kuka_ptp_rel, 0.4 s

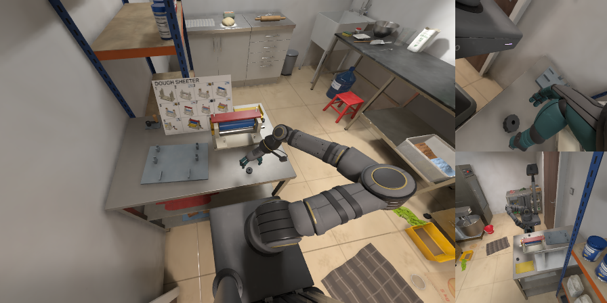R joints 94 68 81 125 -37 58 -80, 344 -35 75, 0 0 -100, 1 100 0, 68, tips 12 -1 105, 18 79 106, 3 80 106. Torso joints 582. Base. Head -11 55. Camera 10 144 703, 56 -11 -82, -19 -98 0

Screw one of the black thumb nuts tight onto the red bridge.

PTP_REL {A1 -2.72, A2 2.51, A3 -7.10, A4 -0.38, A5 -4.09, A6 -4.52, A7 -1.72}
GRIP(53.9)
SET_thumb({thumb_x 0.1, thumb_y 8.4, thumb_z 0.1})
SET_index({index_x 0.2, index_y -7.6, index_z 0.0})
SET_middle({middle_x 0.0, middle_y -7.7, middle_z 0.0})
